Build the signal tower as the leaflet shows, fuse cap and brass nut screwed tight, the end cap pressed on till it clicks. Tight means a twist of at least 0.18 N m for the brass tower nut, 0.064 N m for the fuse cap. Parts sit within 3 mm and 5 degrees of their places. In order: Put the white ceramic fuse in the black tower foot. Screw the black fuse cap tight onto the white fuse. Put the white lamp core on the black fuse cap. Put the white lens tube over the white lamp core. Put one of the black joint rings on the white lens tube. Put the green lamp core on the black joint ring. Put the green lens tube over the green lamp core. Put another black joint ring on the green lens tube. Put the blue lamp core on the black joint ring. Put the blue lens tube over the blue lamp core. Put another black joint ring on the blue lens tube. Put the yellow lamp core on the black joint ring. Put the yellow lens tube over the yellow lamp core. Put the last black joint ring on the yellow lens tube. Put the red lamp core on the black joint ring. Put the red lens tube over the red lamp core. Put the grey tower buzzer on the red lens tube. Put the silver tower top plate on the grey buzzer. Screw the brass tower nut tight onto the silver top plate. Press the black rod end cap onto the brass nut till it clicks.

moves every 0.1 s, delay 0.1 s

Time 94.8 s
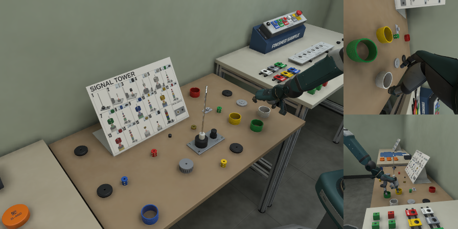C537 R610686517532582547417500555047t515505624i515589626m506544574e639577420

hold
R502505502
R504511503500501500500
R505518506
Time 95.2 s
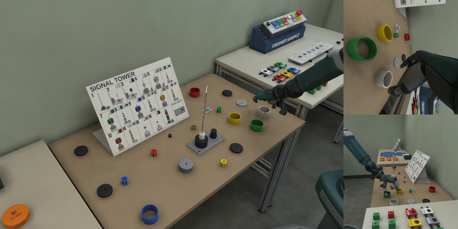C537 R610686518532582548417500556047t515505624i515589626m506544574e639577421

R505521508500502500500
R505521509
R504518508500501500500
R503514505500501500500
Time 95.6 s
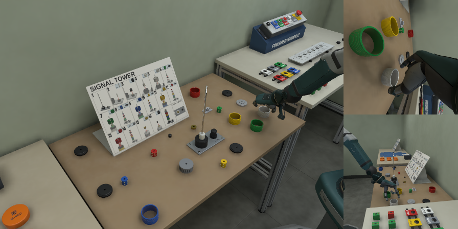C537 R612695521533582547418500558047t515505624i515589626m506544574e638581428

R503511503
hold
hold
hold
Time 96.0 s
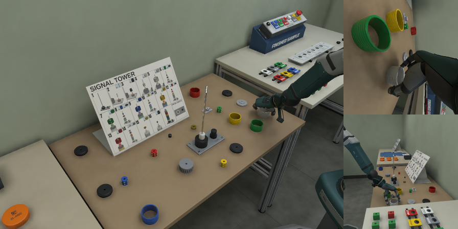C537 R613699522534582546419501558047t515505624i515589626m506544574e637584432

R500500500
Rt500505500i500496500
hold
Rt500505500
Rt500504500i500496500
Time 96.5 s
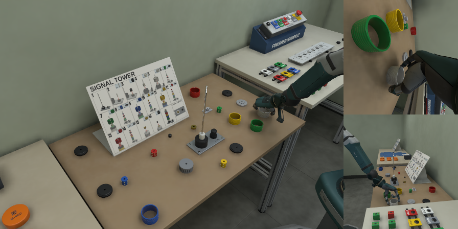C537 R613699522534582546419500558041t515508624i515585626m506544574e637584432

Rt500504500i500496500
Rt500504500i500496500
Rt500504500i500496500
Ri500495500
Rt500502500i500497500
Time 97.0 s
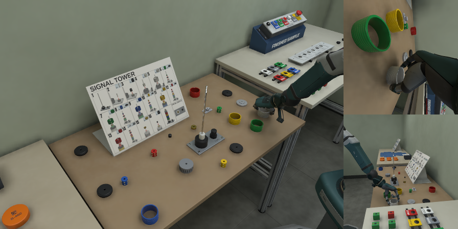C537 R613699522534582546419500558035t515513624i515580626m506544574e637584432

Rt501507499i501492499m500500498
Rt501513498i501487498m500500497
Rt501514498i502486498m500500497
R500498500t500516498i501485498m500500497
R499491500m500500497
R497482499m500500497
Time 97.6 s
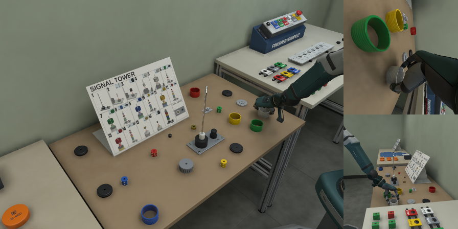C537 R613699522534582546419501558033t515514624i515579625m506544570e637584432

R491470496500498500500t501516498m500500497
R484461492500496500500
R479458486500495500500m500500497
R475459482500494500500
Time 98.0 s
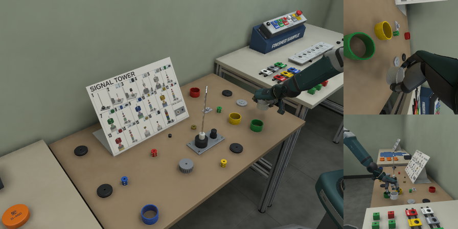C537 R608685520532582548417500555033t515514624i515579625m506544567e638579424

R473460479500493500500m500500497
R472461478500493500500
R471462478499493500500
R469463478499492500500
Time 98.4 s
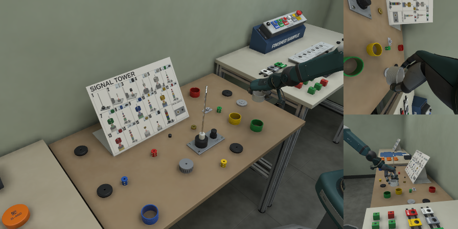C537 R597667511527582551411500546033t515514624i515579625m506544564e641573409

R467464478500492500500
R466464477500491500500
R465464477500491500500m500501499
R465464476500491500500
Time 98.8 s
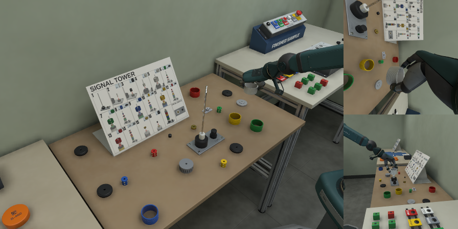C537 R583651502520582554406501534033t515514624i515579625m506544563e644571399

R465463476499492501500
R465462476499492501500
R464463476500491500500
R463464476500491500500
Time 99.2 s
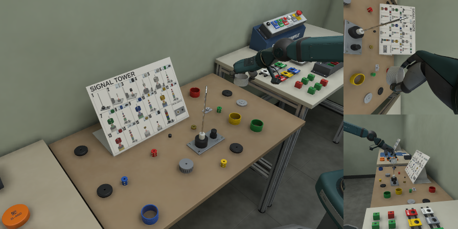C537 R568635492513582556402500522033t515514624i515579625m506545562e646570394

R462466476500491500500
R462468476500491500500
R462471475500491500500
R461475473500491500500
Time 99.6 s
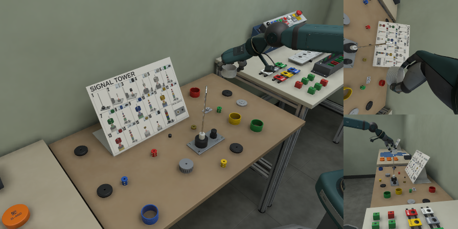C537 R552621482505582557400501508033t515514624i515579625m506545562e645570394

R461484471500491500500
R463494472500491501500
R470505476500493501500
R478514482500495500500
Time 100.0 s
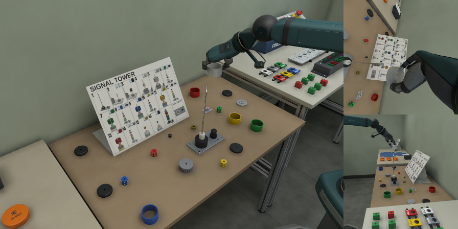C537 R536615471498582557400500495033t515514624i515579625m506545562e640571395

R487517489500497500500
R494515494
R498508496
R499503498
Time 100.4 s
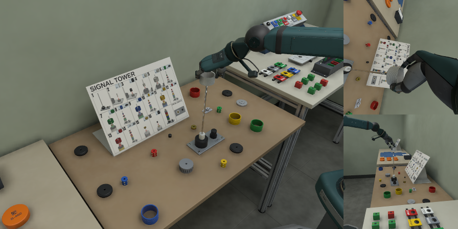C537 R532621467495582557400501491033t515514624i515579625m506545562e638571396

R499501499500500500500
R500500500
R500501500
R501507499
R501517499
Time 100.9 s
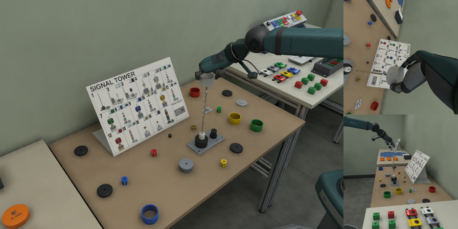C537 R532622467495582557400500491033t515514624i515579625m506545562e638571396

R500528499
R499538499
R499544499
R499547499
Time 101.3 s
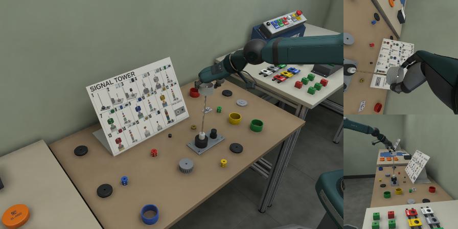C537 R532633467495582557400500491033t515514624i515579625m506545562e637572397

R500548499
R501550500
R501551500
R500551500
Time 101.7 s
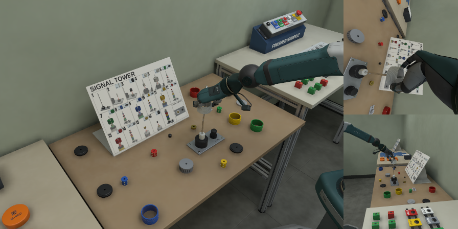C537 R532655467495582557400500491033t515514624i515579625m506545562e631573400

R500548499
R500544499
R500538500
R499532501
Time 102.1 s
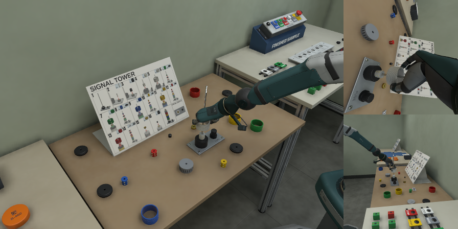C537 R532678467495582557400500491033t515514624i515579625m506545562e621578407

R499524500
R500516500
hold
R500502500
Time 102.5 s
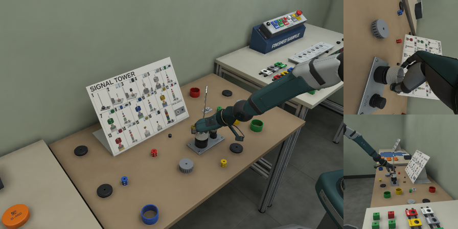C537 R532687467495582557400500491033t515514624i515579625m506545562e617580409

hold
hold
hold
R501500499
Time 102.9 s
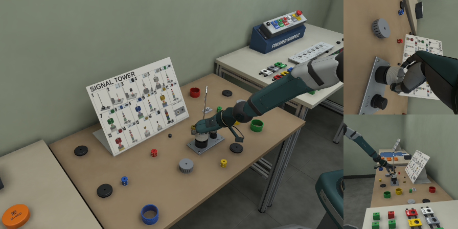C537 R532687467495582557400500491033t515514624i515579625m506545562e616580409

R501502499
R501503500
R500504500
R500505499
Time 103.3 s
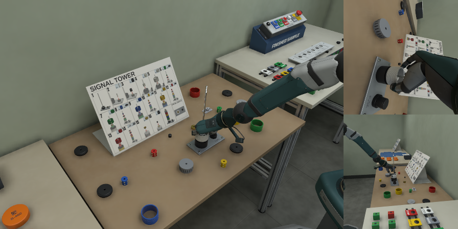C537 R532688467495582557400500491033t515514624i515579625m506545562e616580410

R500505499
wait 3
Rt500508499i501492499
Rt501500500i500500501
Rt500498500i500502500
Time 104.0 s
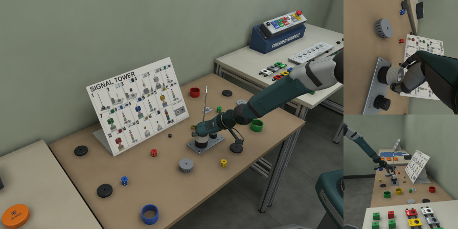C537 R532690467495582557400500491033t515514624i515579625m506545562e615581410

R500501500t500496500i500504500
Rt500491500i500509499m500499503
Rm500499507
Rm500498508
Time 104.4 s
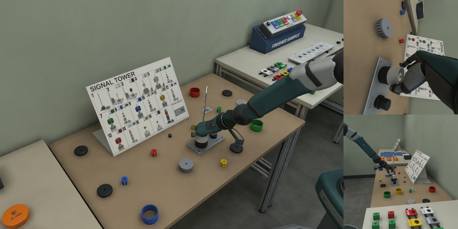C537 R532690467495582557400500491040t514510624i514584625m506545563e615581410

Rt501498500i501501500m500499507
Rm500500505
Rt500501500
R500498496500499500500m500501502
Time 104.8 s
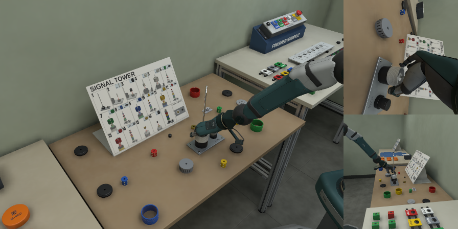C537 R532690467495582557400500491047t515504624i515589625m506543572e615581410

R501495489500498500500
R499492480499498501500m500500501
R493490473496499503500
R485491471493501504500
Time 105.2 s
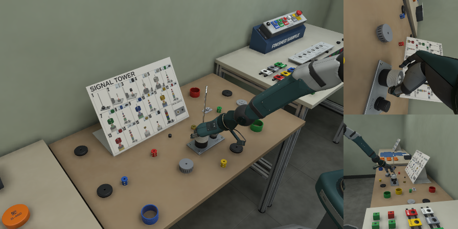C537 R532688462493582556401500489047t515505624i515589625m506544574e617579408

R477494472490503506500
R472497474488506507500
R470498476486507507500
R469499477486508507500
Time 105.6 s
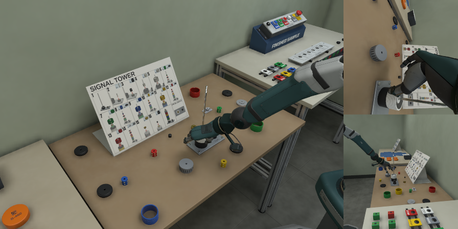C537 R521685449488590543401489496047t515505624i515589625m506544574e614580404

R468500479486508507500
R468501481486508506500
R469502481486508506500
R469503483486509506500
